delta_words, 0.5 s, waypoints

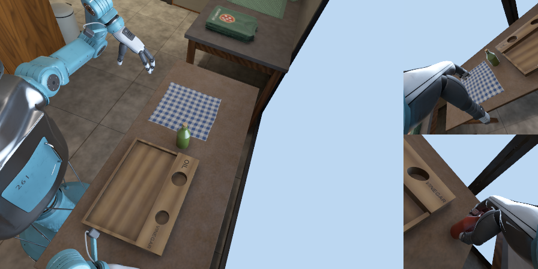R -82 763 20, 0 100 0, 98 0 -18, 37, tips 15 19 124, 21 72 126, 4 71 125. L -163 572 679, 0 100 0, -98 0 18, 96, tips 15 12 123, 21 -106 124, 4 -106 125. Base. Camera 827, 13 82 56, 99 -15 0

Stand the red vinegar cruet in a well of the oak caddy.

R right 2 up 41 away 5 tipaway 0 close 15t501519496i500486496m500494498 L right 0
